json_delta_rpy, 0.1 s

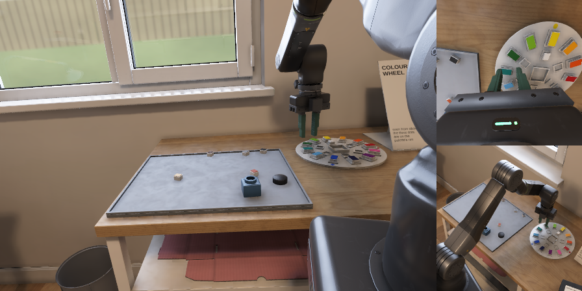R 681 100 68, 1 -1 -100, 45 -89 1, 30. Base. Camera -145 159 312, 91 27 -32, 26 -96 -7

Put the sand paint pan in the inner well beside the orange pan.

{"arm": {"position": {"x": -16.8, "y": 23.1, "z": -0.5}, "rotation": {"roll": 0.0, "pitch": 0.2, "yaw": 3.7}}}
